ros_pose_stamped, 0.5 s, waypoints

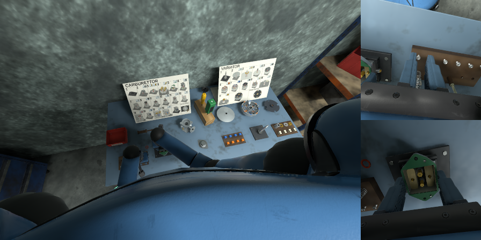R 365 48 52, 0 0 -100, 1 -100 0, 59. L 294 176 65, 0 0 -100, -1 100 0, 19. Base. Camera 92 -13 931, 45 -9 -89, -20 -98 0
right_pose: {position: {x: 0.3651, y: 0.0476, z: 0.0516}, orientation: {x: 1.000, y: 0.005, z: 0.001, w: 0.000}}
right_gripper: {position: 0.0590}
left_pose: {position: {x: 0.2936, y: 0.1756, z: 0.0653}, orientation: {x: -0.006, y: 1.000, z: 0.002, w: 0.002}}
left_gripper: {position: 0.0185}
base: {forward: 0.0000, left: 0.0000, turn_left: 0.000}

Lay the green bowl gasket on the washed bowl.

right_pose: {position: {x: 0.3650, y: 0.0476, z: 0.0513}, orientation: {x: 1.000, y: 0.005, z: 0.001, w: 0.000}}
right_gripper: {position: 0.0721}
base: {forward: 0.0000, left: -0.0001, turn_left: 0.000}
